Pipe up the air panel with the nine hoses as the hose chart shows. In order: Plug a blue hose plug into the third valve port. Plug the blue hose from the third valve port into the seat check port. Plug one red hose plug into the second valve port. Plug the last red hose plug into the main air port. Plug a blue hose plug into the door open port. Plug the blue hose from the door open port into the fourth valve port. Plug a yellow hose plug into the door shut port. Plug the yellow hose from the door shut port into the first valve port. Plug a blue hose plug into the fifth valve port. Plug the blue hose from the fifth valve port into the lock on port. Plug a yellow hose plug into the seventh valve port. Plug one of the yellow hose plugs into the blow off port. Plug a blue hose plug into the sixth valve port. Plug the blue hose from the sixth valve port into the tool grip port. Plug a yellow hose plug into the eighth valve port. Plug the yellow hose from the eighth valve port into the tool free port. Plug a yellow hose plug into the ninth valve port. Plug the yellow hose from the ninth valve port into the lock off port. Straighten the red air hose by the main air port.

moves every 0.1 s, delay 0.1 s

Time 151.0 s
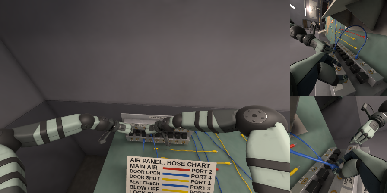C534 R511640343510593535401505513000t509531604i514545606m506538552r491536547e576550291 L474634343505586550400500509016t512481604i513440606m505464562r491466555e395568284

R503500501503505499500t509522491
R503500501503505499500
R502500501502505500500
R502500501502504500500
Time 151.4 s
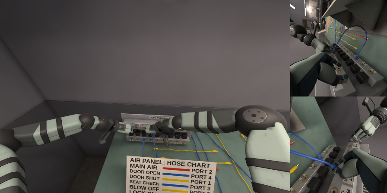C534 R512640344513592538402505521000t510530604i514545606m506538552r491536547e576549291 L474634343505586550400500509016t512481604i513440606m505464562r491466555e395568284

R502500500501503500500
hold
hold
R501499500
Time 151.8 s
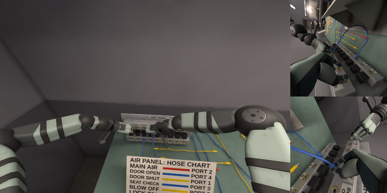C534 R512640345514591538403505524000t512530604i514545606m506538552r491536547e575549291 L474634343505587550400500509016t512481604i513440606m505464562r491466555e395568284

R501499501
R501499501
R501499501
hold
